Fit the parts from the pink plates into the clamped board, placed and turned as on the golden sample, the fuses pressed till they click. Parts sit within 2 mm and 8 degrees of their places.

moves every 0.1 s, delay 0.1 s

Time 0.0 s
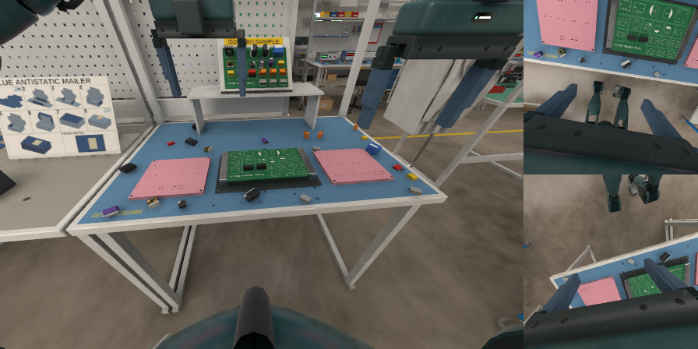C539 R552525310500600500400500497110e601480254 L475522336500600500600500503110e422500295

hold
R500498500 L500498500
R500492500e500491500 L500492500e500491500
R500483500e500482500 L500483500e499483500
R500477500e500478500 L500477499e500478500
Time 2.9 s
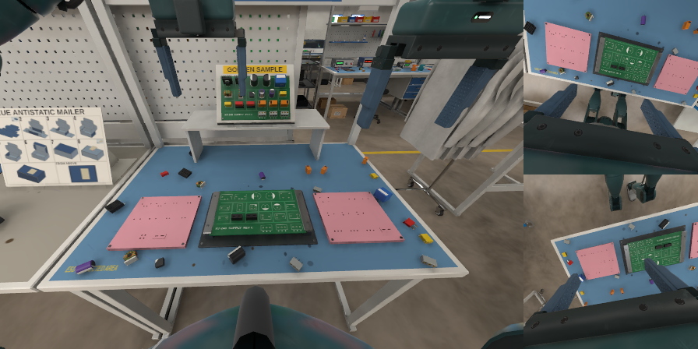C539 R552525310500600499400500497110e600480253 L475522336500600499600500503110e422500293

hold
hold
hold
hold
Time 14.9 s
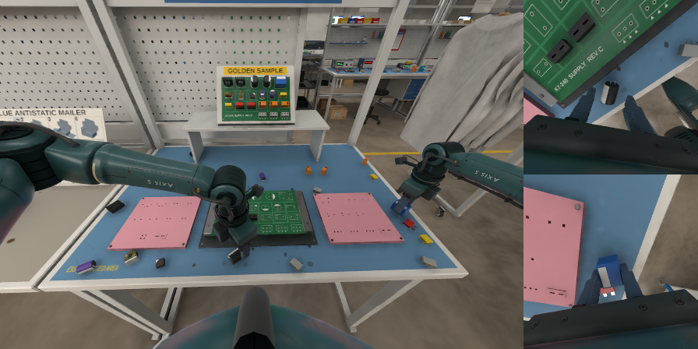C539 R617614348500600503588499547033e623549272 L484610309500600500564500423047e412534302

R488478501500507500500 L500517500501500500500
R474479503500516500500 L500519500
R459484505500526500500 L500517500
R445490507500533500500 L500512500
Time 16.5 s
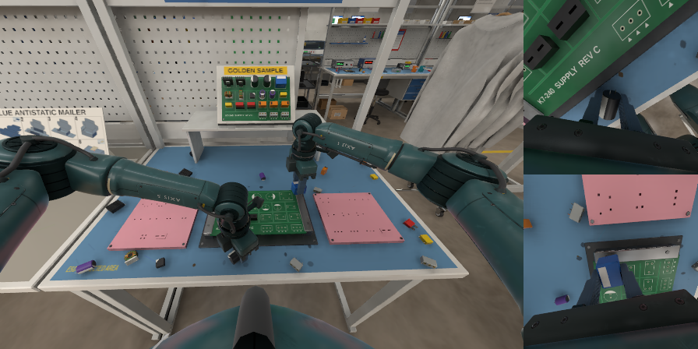C539 R526601358500600501514501401033e584549306 L484619309500600501564501423028e414540303

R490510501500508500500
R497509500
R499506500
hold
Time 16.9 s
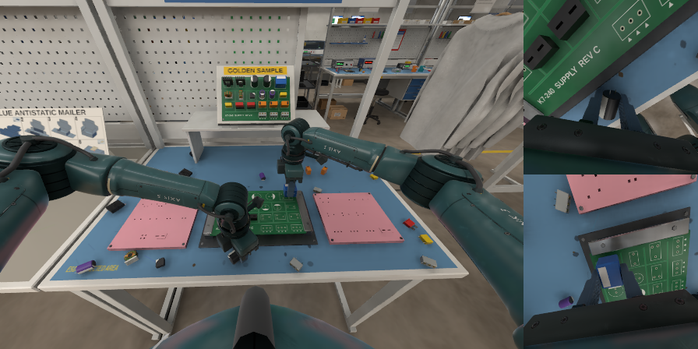C539 R521605358500600501503501400033e578551308 L484619309500600501564501423028e413540303

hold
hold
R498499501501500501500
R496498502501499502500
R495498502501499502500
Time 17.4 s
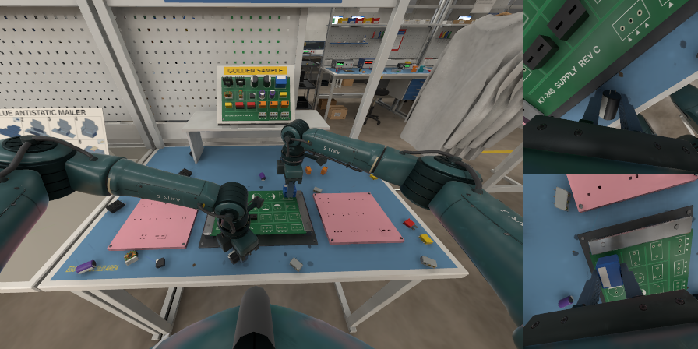C539 R520605359499600502504502400033e578552308 L484619309500600501564501423028e413540303

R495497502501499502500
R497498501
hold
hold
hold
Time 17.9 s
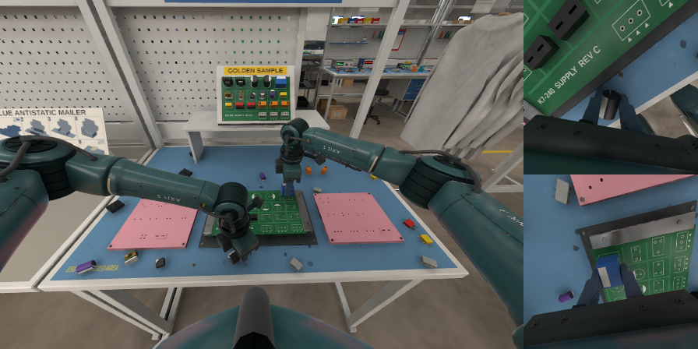C539 R519604359497600503504503400033e578552308 L484619309500600501564501423028e413540303

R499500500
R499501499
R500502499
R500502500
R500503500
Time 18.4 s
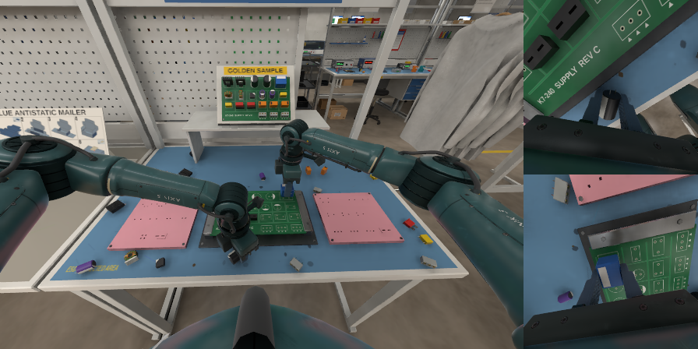C539 R519605359497600503504503400033e578552308 L484619309500600501564501423028e413540303

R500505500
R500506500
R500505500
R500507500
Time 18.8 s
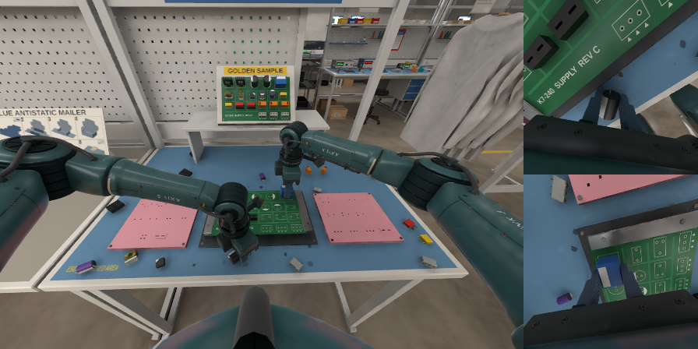C539 R518606359497600503504503400033e578553308 L484619309500600501564501423028e413540304

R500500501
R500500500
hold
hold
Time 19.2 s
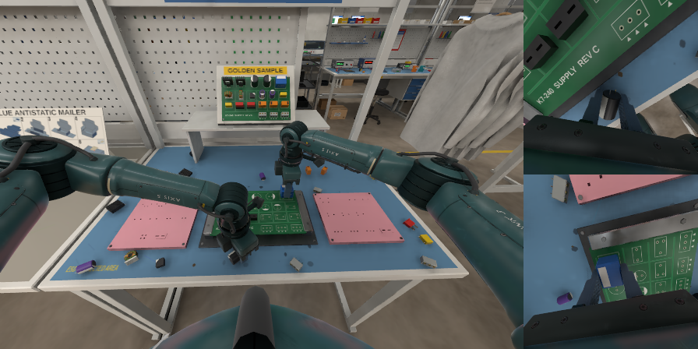C539 R518606359497600503504503400033e577553308 L484619309500600501564501423028e413540303

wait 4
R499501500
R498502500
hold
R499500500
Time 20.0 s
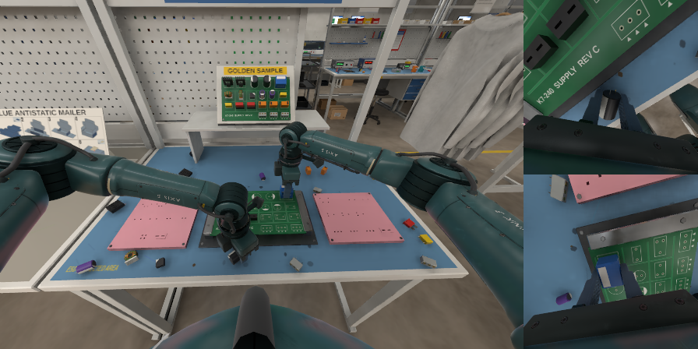C539 R518607359497600503504503400033e577553308 L484619309500600501564501423028e413540303

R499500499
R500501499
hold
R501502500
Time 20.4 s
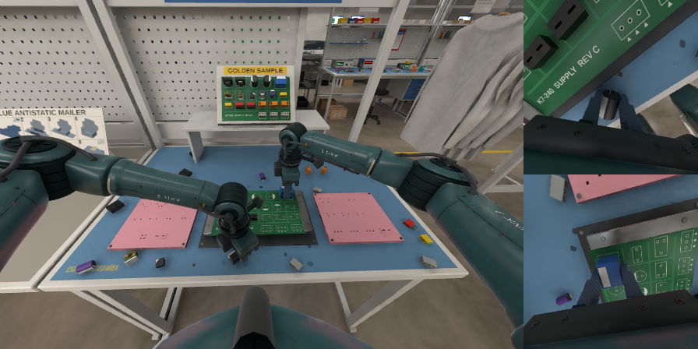C539 R518607359497600503504504400033e577553308 L484619309500600501564501423028e413540303

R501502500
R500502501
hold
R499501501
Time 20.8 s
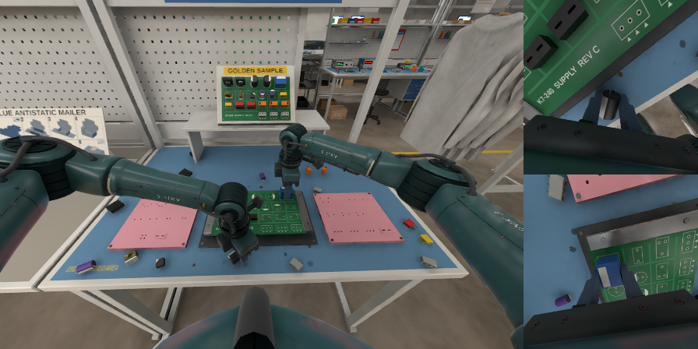C539 R518608359497600503504503400033e577554308 L484619309500600501564501423028e413540303

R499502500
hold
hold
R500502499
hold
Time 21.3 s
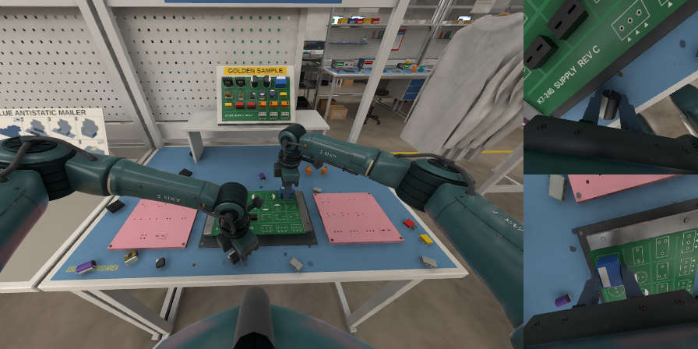C539 R518608359497600503504503400033e577553308 L484619309500600501564501423028e413540303

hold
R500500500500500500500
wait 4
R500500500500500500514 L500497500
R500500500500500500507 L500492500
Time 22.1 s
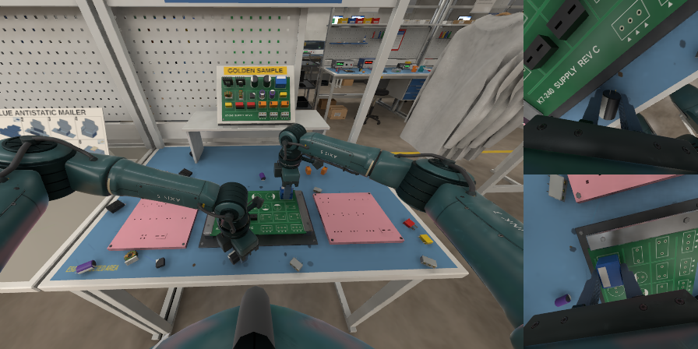C539 R518608359497600503505503400033e577553308 L484619309500600501564501423028e413540303

L500484501500498499500
L500478501499494498500
R500494499500500501500 L501477504496486496500
R499486498500499502514 L501479506494477494500
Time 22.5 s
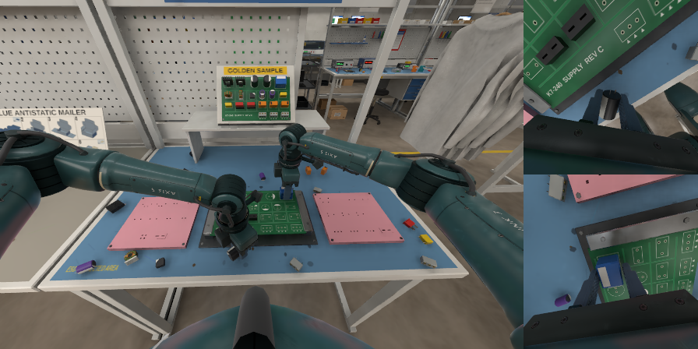C539 R518608359497600503505503400040e577553308 L484613309501600500567499426028e412537303

R496478493501494504500 L502483508490468492500
R491474486502488508500 L502485509487462491500
R484473477504479515500 L502487510485460492500e485502492
R478473468506472521500 L502487511483459493500
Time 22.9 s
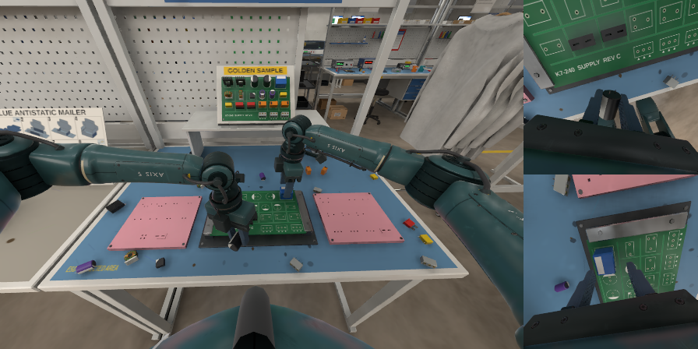C539 R516599355490599504514505401054e581551307 L485605312515598490592482464028e405537299

R476473463510469523500 L502486511480460495500
R474472461514467524500 L502486511478461496500
R473473460517468524500 L502487511477462497500
R474474461518471524500 L502487511475463498500
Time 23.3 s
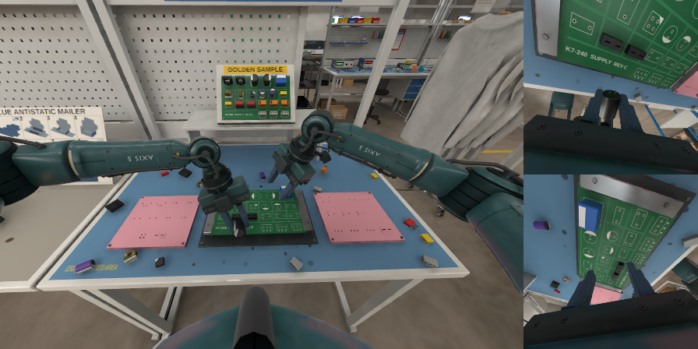C539 R506586340456590507550531419054e595554300 L485598317533591476592474529028e401538297

R477479467518476520500 L502486511473464500500e498501499
R480485474516482516500 L501486511472466501500
R486492485510489510500 L501487509473470502500
R491498493504495505500 L501489508475475502500
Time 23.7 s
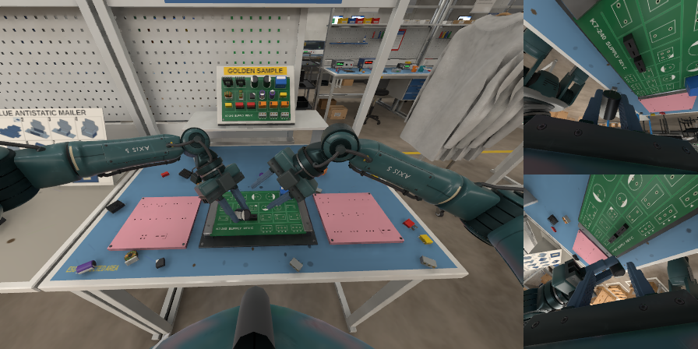C539 R496577325430571508560565453054e602561293 L486593322551579465561497579028e399540296

R496500497501498502500 L501492507482483502500
L501495504489490501500
R500500500 L500497501495495501500
hold
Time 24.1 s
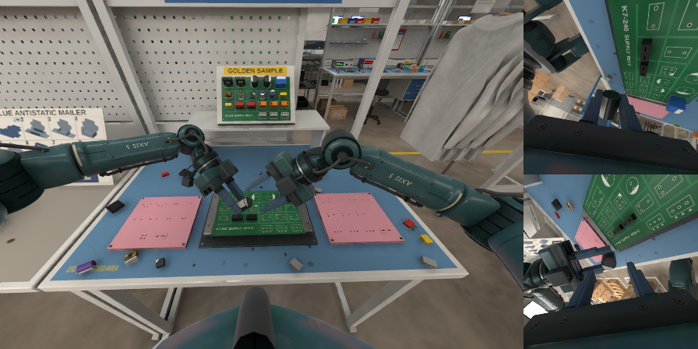C539 R494577323426567508559570459054e602562293 L486589325560569459536523590028e400541296

L500500500
hold
R499501500500500500490
R497502501
R495503502501500500500
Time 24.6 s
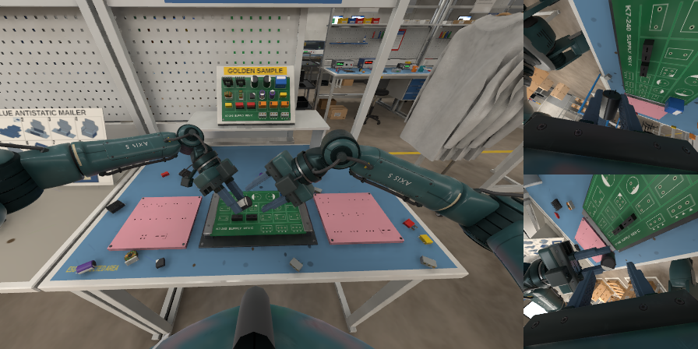C539 R494577323426567507559569459050e602562293 L486589325560569459535524591028e400541296

R491506503
R487510503501500501500
R486511503
R487511502
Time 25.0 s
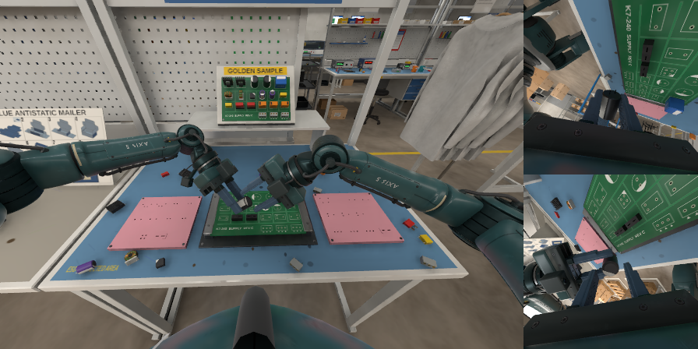C539 R488581325426566508558571460044e598565295 L486589325560569459535524591028e400541296

R491508501
R495505501
hold
hold
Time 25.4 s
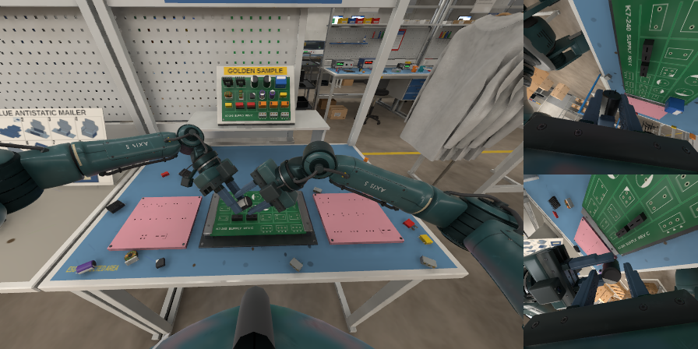C539 R486583325425566508558571460044e596566296 L486589325560569459535524591028e400541296

R500500500500500500460
R500500500500500500460
R500500500500500500460
R500500500500500500465
R500499500
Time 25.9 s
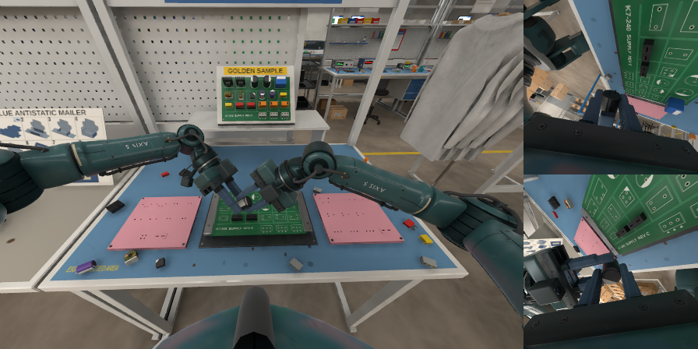C539 R486583325426566508558571460029e596566296 L486589325560569459535524591028e400541296

hold
hold
hold
L500501500499500500514
L500501500499500500512
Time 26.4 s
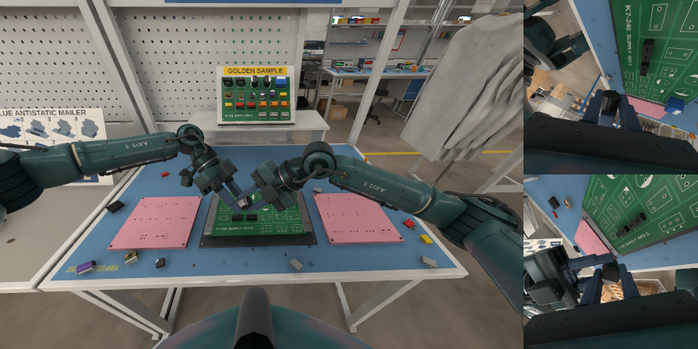C539 R486583325426566508558570460028e596566296 L486589325560569459535524591029e400541296

L500500500500500500500
hold
hold
hold
L497497502
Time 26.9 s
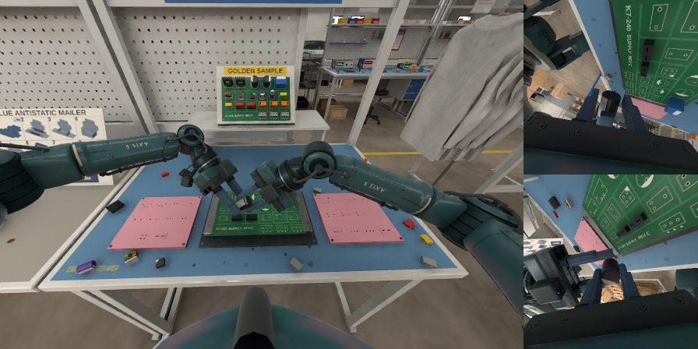C539 R486583325425566508558571460028e596566296 L486589325560569459535524590040e400541296

L493492505
R500501501500501499500 L488488507499499501500
R501501504499501497500 L483487507498497503500
R502504511496503492500 L477491505496491508500
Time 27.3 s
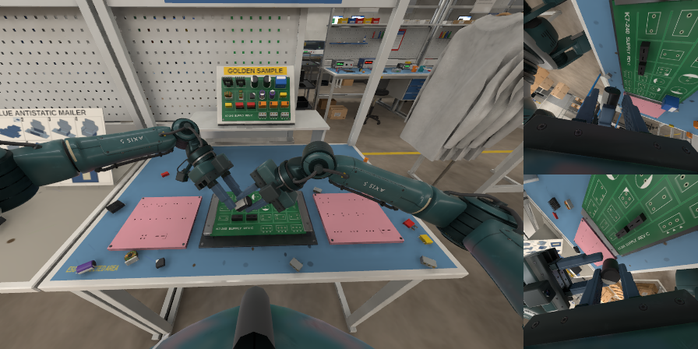C539 R486583326426567509559570459028e596566296 L482585327559569459534526591040e399540296

R504509520492507486500 L470498500492484514500e485482488
R506514530489511479500 L464507494488477520500e480482483
R508517540488515473500 L461513489487470524500e478485480
R509518543489518470500 L459516487487467525500e477483476
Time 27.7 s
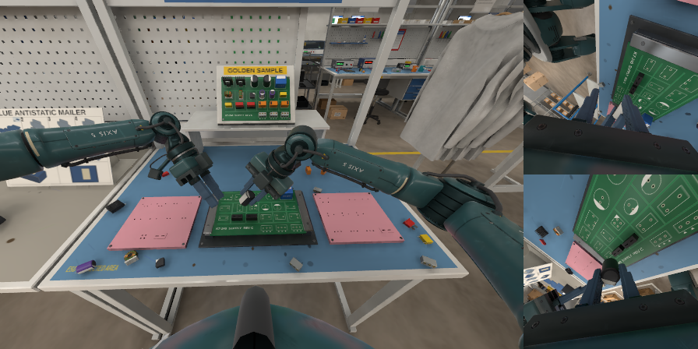C539 R488588336446584506567547443028e587561302 L469586326553577464499542591040e392534291

R509518542491519469500 L459516487488465524500
R509516538494517473500 L459515487489464524500
R507515530496514478500 L458516486491462523500
R505514520498509485500 L458515487493460522500
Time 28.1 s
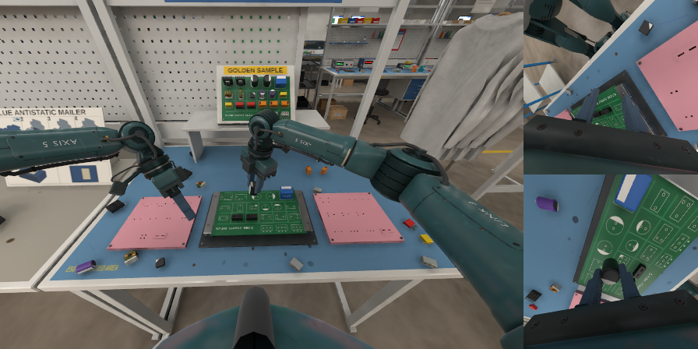C539 R491596354487599502561510422028e564550311 L450592320538589475438545565040e383527280

R502513510500505492500 L458515487494459521500
R501511504 L458516486496459519500
R500508502 L458516486498458518500e482511470
R500505500 L458515487499457517500e481518467
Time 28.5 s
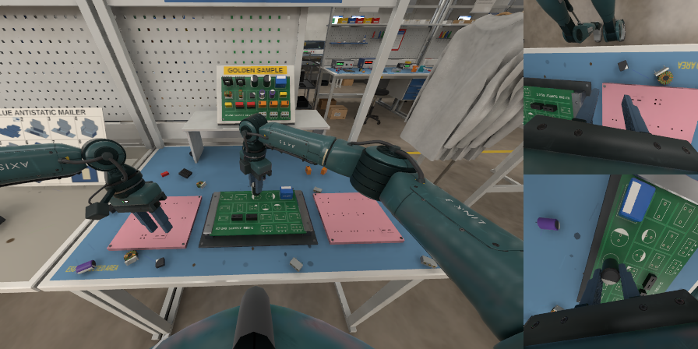C539 R492602358498600502557503418028e554549311 L432599314522597487403524510040e374526267

L457515487501457515500
L462515488503461513500
L470514491504468510500
L479513493503477507500
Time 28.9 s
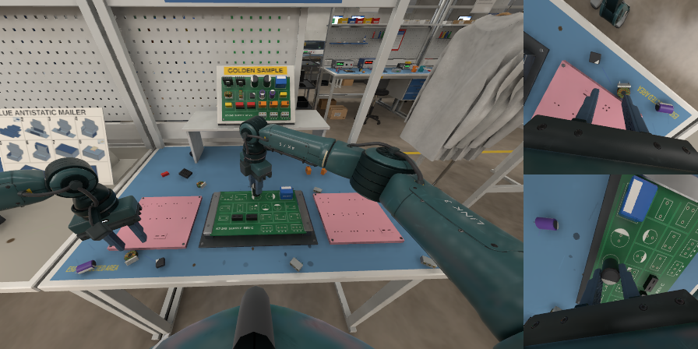C539 R492602358498600502557503418028e554549311 L414606309506600499412504452040e368533253

L488511496501488504500
L496507499500495502500
L499503500
hold
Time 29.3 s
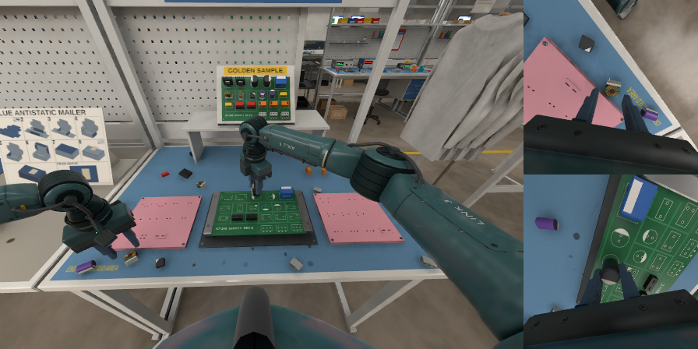C539 R492602358498600502557503418028e554549311 L410610307500600501422501438040e366535249

hold
R500501500
R500503500499500500500
R500504500
R500503500499500500500
R500503500
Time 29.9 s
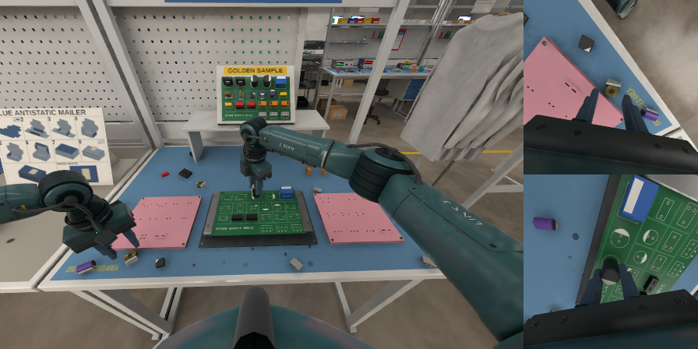C539 R492604358498600501557502418028e553550311 L410610307500600501422501438040e366535249

R500504500
R500505500
R500506500
R500506501
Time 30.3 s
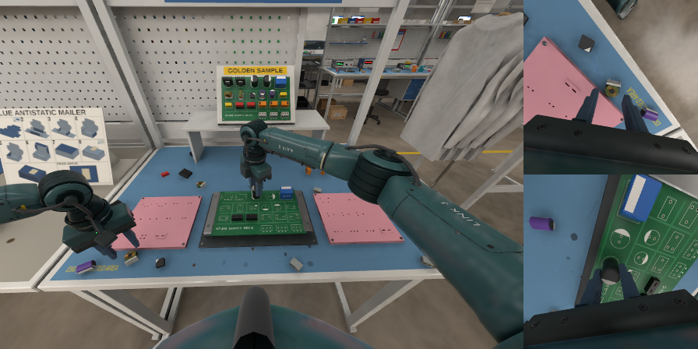C539 R492605358498600500557502418028e553551311 L410610307500600501422501438040e366535249

R500505500
hold
hold
R500501501
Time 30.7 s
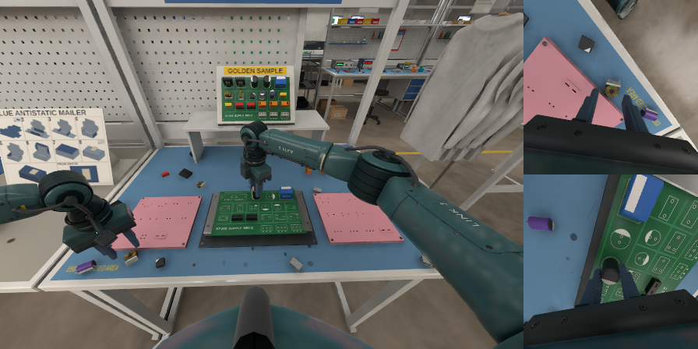C539 R492606358498600501557502418028e553551311 L410610307500600501422501438040e366536249

hold
hold
R500501500
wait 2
L500505499
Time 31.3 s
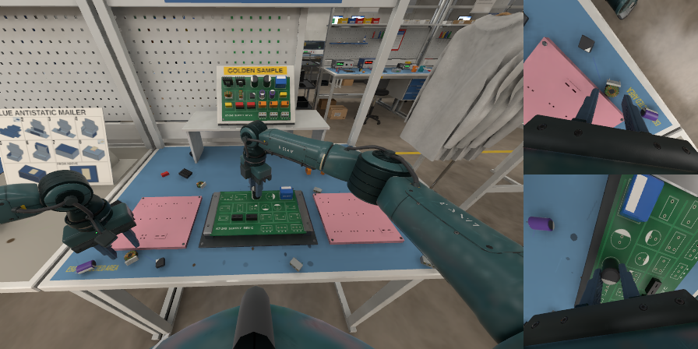C539 R492606358498600501557502418028e553551311 L410610307500600501422501438040e366535249

L500511497
L500518497499500500500
L500522498e501507506
L500518499e500507503
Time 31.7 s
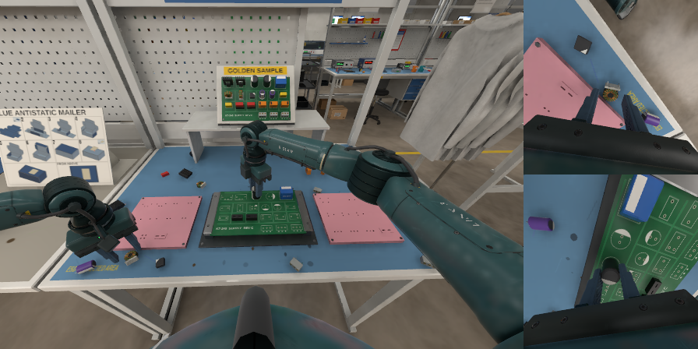C539 R492606358498600501557502418028e553551311 L410616306500600500422500438040e367537250

L500512500e500505502
L500505501
L500502500
hold
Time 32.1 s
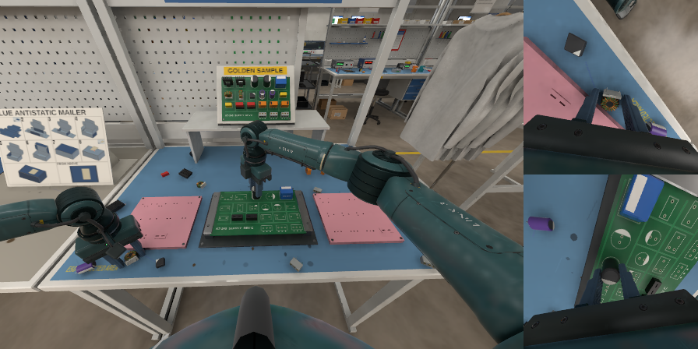C539 R492606358498600501557502418028e553551311 L410620306500600500422500438040e367538251

L500500500500500500460
hold
hold
L500500500
hold
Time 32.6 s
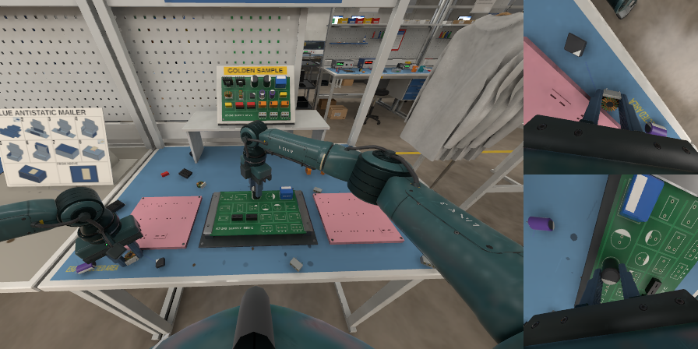C539 R492606358498600501557502418028e553551311 L410620306500600500422500438028e367538251

hold
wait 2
R500501500500500500515 L500495500
R500501500500500500507 L501490500500501500500
R500500500 L504482501500504499500
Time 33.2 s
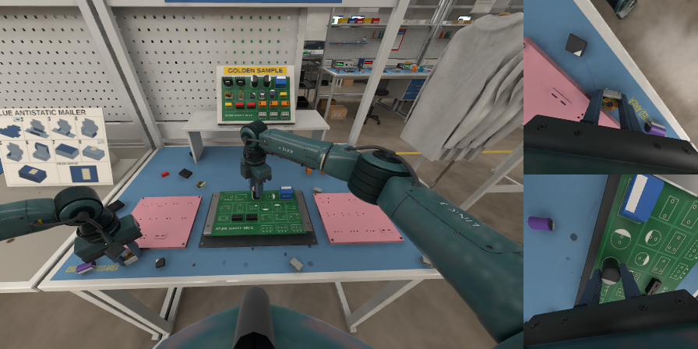C539 R492606358498600500557502418035e553551311 L410619306500600500422500438027e367538250

R500498500 L509476503499508497500
R500492500 L521475506499518493500
R500486499500499501511 L533478509500529488500
R499480494499495504500 L543481512502537484500
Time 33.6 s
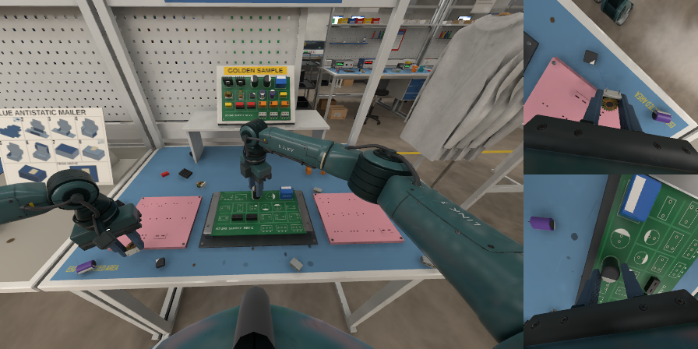C539 R492604358498600501557502418035e553550311 L417609308508600499411507456027e367537251

R497476488498490509500 L548483513504542481500
R495475480498483516500 L551484514508544479500e509496524
R493476472498477523500 L552483514511543478500e510497524
R491477467500474528500 L551483514514541478500e511501524
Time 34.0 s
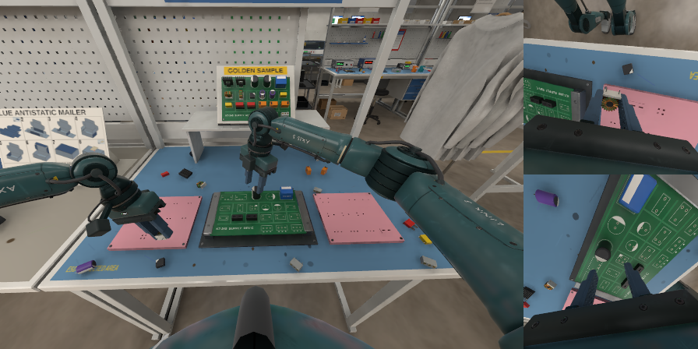C539 R490592349475597495574515434046e566550311 L441601314537592493411538526027e372535264

R490476465503473530500 L551483514517540478500
R490476465506474531500 L551482514520539477500
R490477465508475531500 L550482514522537476500
R490482470508480527500 L546483513523532478500
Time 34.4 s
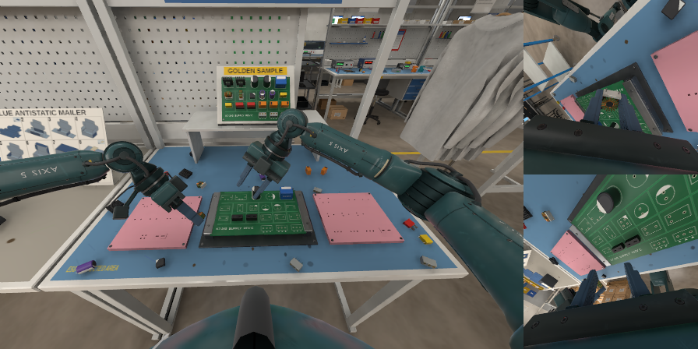C539 R486581334439578486577555468046e582561305 L463593321561578488458545579027e377539275

R490487476507486521500 L542485512522528479500
R493493485504492513500 L530489509517519484500
R495498493502496507500 L517493505511511490500
R497500497 L508497502506505495500
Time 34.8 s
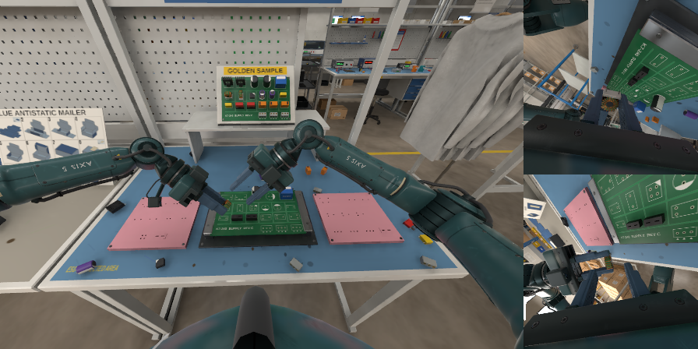C539 R483578327426565482567572483046e586566301 L476588324574566486493529595027e382544280

R499501499 L502499501
hold
hold
R496504500500499499482
R491507499500499498500
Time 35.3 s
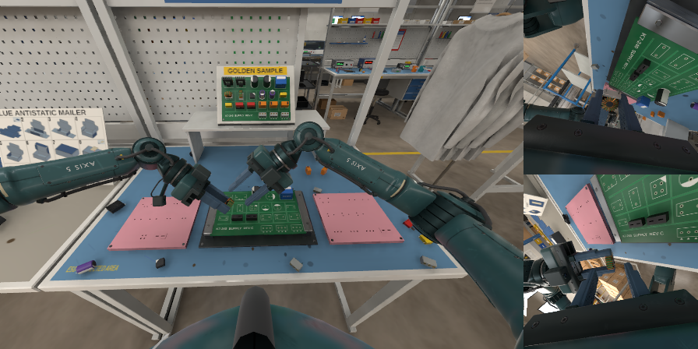C539 R483578327425564482566573484046e585568301 L477587325575564486496526597027e382545281

R486511497
R483514496500500499500
R486513496
R492508498
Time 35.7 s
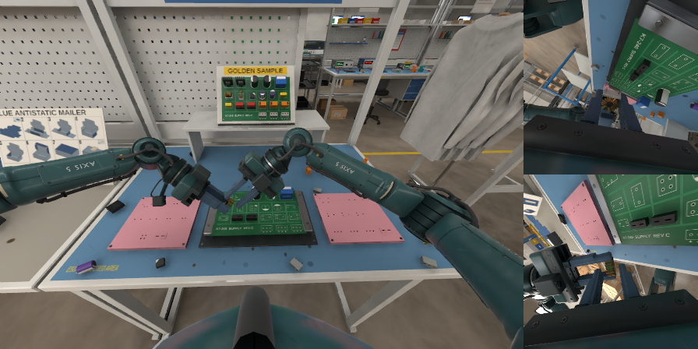C539 R477582325427565481568572485028e582569302 L477587325575565486496526596027e382545281

R497504499
R499501500
hold
R500499500500500500472
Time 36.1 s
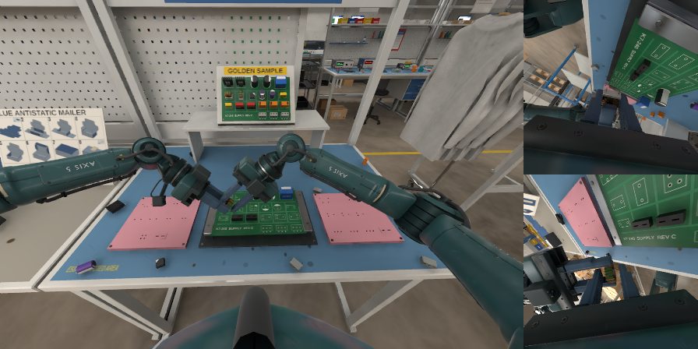C539 R475585325427566481568572485028e580570302 L477587325575565486496526596027e382545281

hold
R500500500
hold
hold
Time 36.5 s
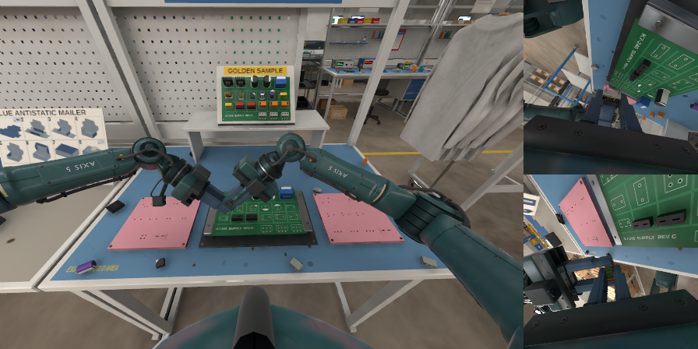C539 R475584325427565481568572485012e580570302 L477587325575565486496526596027e382545281

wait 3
L500500500500500500514
L500500500500500500512
hold
hold
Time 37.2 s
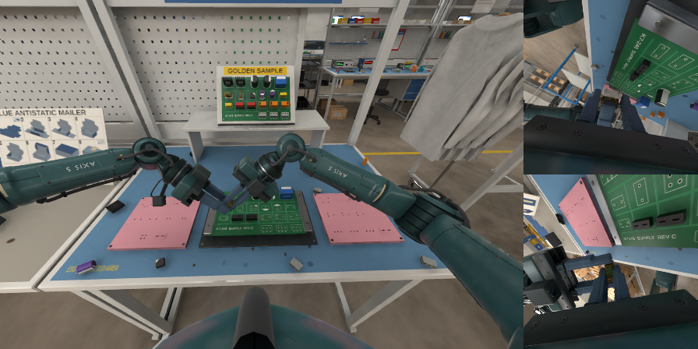C539 R475585325427566481568572485011e580570302 L477587325575565486496526596039e382545281

hold
L500499500
L497497500
L492493501e497492497
R500501502501500498500 L485490502500500501500e494493493
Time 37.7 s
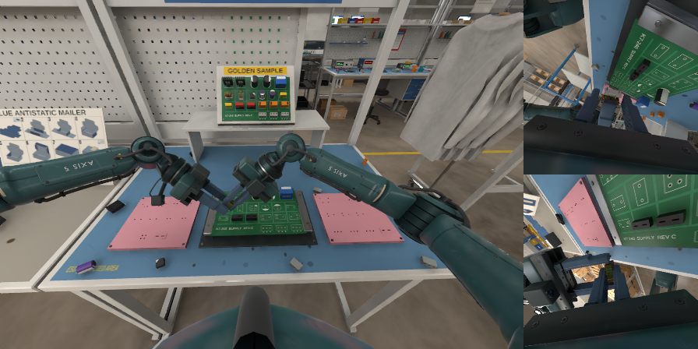C539 R475585325427566481568572485011e580570302 L476587325575565486496526596039e382545281

R501504505502499494500 L478488502500500502500e491494489
R502510511505498486500 L468493498500499505515e488491485
R503517520508498477500 L459500493500499509500
R505521527511497469500 L450508487500498513500
